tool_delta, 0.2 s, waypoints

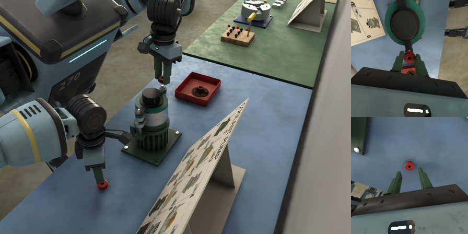R -190 640 516, 1 100 0, 23 0 -97, 42. L -25 485 759, -2 100 1, -66 -2 75, 28. Base. Camera 707, 2 65 76, 100 -3 0

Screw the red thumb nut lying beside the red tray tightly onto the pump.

R500500500500499446500 L501500514500500500472 B500500500
